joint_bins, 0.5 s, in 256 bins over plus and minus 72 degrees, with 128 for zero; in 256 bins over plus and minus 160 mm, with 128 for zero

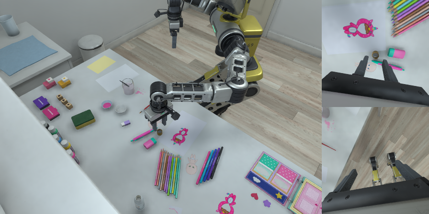R joints 112 5 -79 92 -67 102 -89, 337 52 195, 0 0 -100, 0 -100 0, 110. L joints 115 75 -113 77 96 -93 -54, 427 519 63, 0 0 -100, 82 57 0, 40. Torso joints 209. Camera 430 1083 837, -1 -65 -76, -100 3 -1

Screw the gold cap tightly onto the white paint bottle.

128 128 128 128 128 128 128 255 121 129 127 129 128 136 128 93 128
